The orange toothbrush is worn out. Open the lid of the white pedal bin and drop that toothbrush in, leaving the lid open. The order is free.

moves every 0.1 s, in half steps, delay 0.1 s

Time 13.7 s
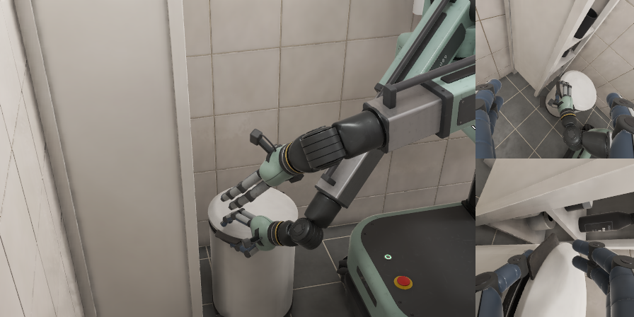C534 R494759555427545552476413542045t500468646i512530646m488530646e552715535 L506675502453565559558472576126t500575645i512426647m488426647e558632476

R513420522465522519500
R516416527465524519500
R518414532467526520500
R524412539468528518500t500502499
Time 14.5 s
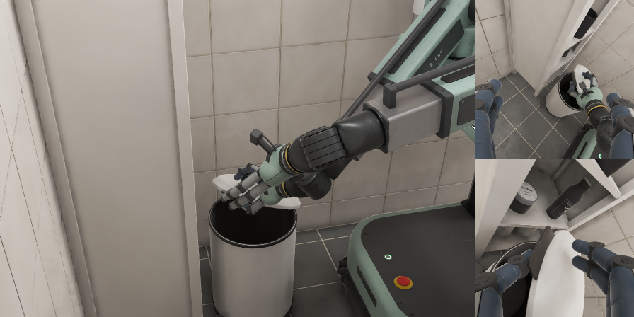C534 R501731566433550554512435575044t500469645i512530646m488530646e558686545 L506675502453565559558472576126t500575645i512426647m488426647e558632476

R543410567482538508500
R546412572485540505500
R549416576488540504500
R552424579491540501500
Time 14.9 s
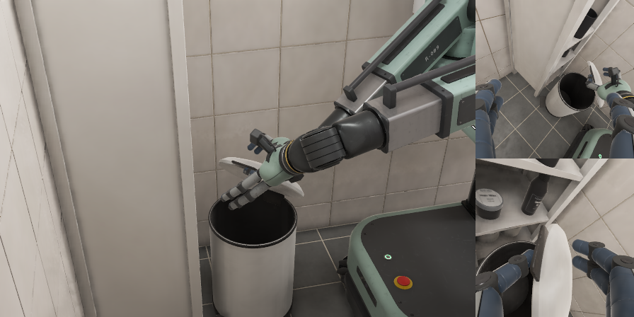C534 R508715577443554562532446577044t500469645i512530646m488530646e561670552 L506675502453565559558472576126t500575645i512426647m488426647e558632476

R554434584494540498500
R554446584498540495500t500501500
R553456581500538494500
R553468577502536490500
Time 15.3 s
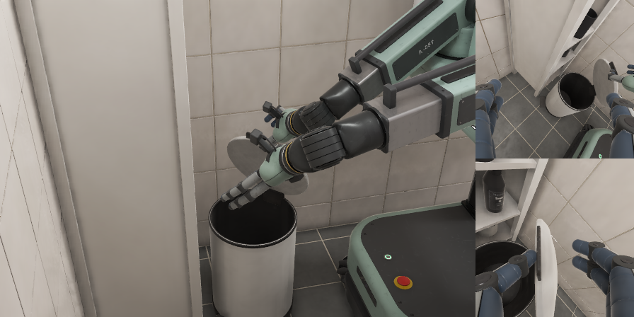C534 R518703592459557571550449570043t500469645i512530646m488530646e562658560 L506675502453565559558473576126t500575645i512426647m488426647e558632476

R552478573502532488500
R548484567500530487500
R543488556500526487500
R536490547500522487500
